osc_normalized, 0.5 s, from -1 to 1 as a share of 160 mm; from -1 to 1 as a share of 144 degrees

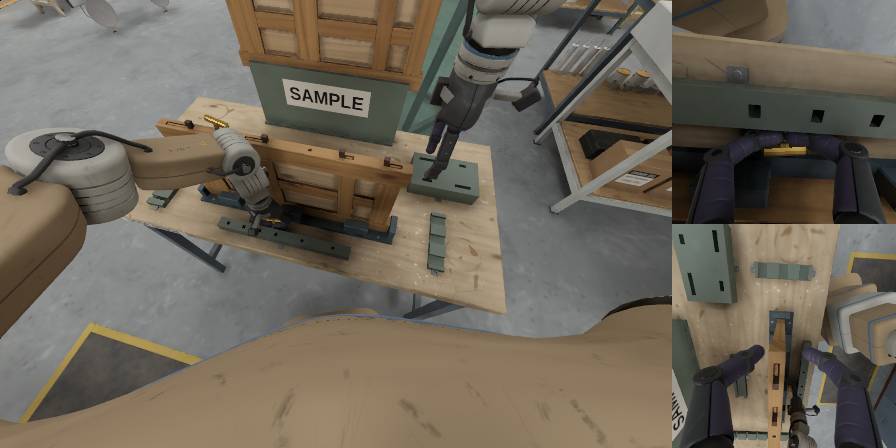R 378 -220 311, 0 1 -100, -93 36 0, 45, tips 0 -31 146, 0 30 146. L 452 136 -1, 4 1 -100, 25 97 2, 1, tips 0 9 129, 0 -9 130. Base. Camera 107 -10 610, 47 -6 -88, -13 -99 0

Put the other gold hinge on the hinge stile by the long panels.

[-0.002, 0.000, 0.002, 0.000, 0.000, 0.000, 0.29, 0.000, 0.000, 0.000, 0.000, 0.000, 0.000, 0.004, -0.003, 0.175, -0.001, -0.002, 0.000, 0.99, 0.000, -0.007, 0.001, 0.000, 0.009, 0.002, 0.000, 0.000, 0.000]
